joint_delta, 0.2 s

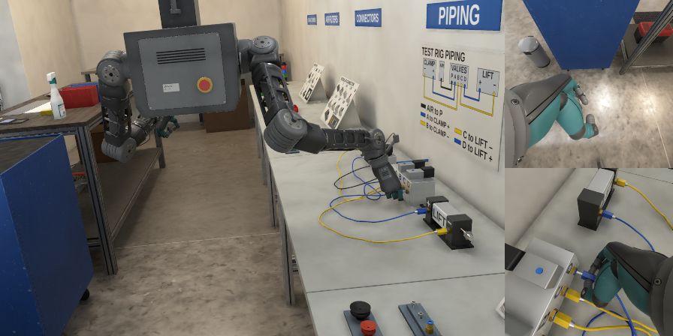R joints -55 4 57 107 27 -67 138, -32 -671 834, 48 -34 -81, -87 -12 -47, 4, tips 18 33 107, 18 58 108, 6 46 63, -10 44 55. L joints 15 15 -25 115 -1 -115 145, 507 195 990, 53 -27 -80, 28 -84 47, 13, tips 17 -27 106, 17 -67 108, 6 -44 74, -10 -41 66. Torso joints 461. Base. Camera -1489 -251 1447, 95 5 -31, 2 -100 -9

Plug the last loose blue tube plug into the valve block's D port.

R502500498496498503500496t501510495i501493497m500500499r500500500 L500500500500500500500501t500500500i501500500m500500500r500500500 B500500500
